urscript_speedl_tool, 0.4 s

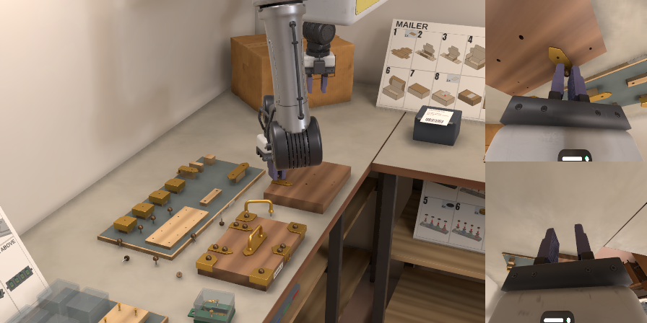R 214 701 1992, 0 100 0, 100 0 4, 30. L 81 795 1611, -1 100 1, -94 -1 -35, 11. Base. Camera 1648, 0 43 90, 100 1 0

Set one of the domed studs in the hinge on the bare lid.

speedl(in_tool([0.000, 0.000, 0.000, 0.00, 0.00, 0.00]), a=5) # right
rq_move(174) # right
speedl(in_tool([-0.001, -0.003, 0.005, 0.00, 0.00, 0.00]), a=5) # left
rq_move(236) # left
set_base([0.000, 0.000, 0.000])
